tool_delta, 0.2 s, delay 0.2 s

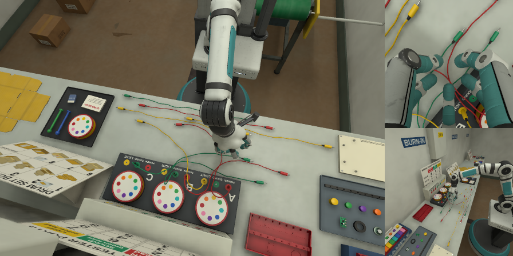R 110 689 219, 30 95 -6, -46 9 -88, 37, tips 0 -26 147, 25 -8 147, 16 21 147, -16 21 147, -25 -8 147. Base. Camera 819, -5 92 39, 100 6 0

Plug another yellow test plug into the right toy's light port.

R504464507514511546501t500499500i500500501m500500500r500500500l500501500 B500500500
